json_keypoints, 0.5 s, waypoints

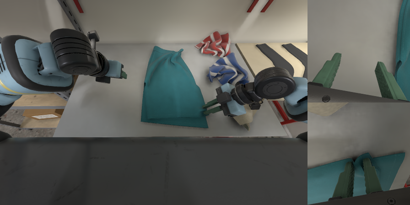R 384 -230 778, 0 47 -88, -100 -1 0, 17. L 505 156 859, 50 -7 -86, -13 -99 0, 60. Base. Head 0 63. Camera 207 0 1190, 46 0 -89, 0 -100 0
{"right": {"points": [384.6, -285.4, 884.3, 403.0, -229.4, 778.1, 365.7, -229.7, 778.1]}, "left": {"points": [445.2, 164.2, 962.9, 499.8, 116.7, 859.2, 510.3, 195.7, 859.2]}, "base": [0.0, 0.0, 0.000], "head": [0.002, 1.098]}

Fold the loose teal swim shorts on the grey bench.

{"right": {"points": [378.3, -285.6, 882.9, 390.4, -229.4, 776.8, 365.1, -229.6, 776.8]}, "left": {"points": [445.3, 164.1, 963.0, 499.8, 116.7, 859.3, 510.4, 195.6, 859.3]}}
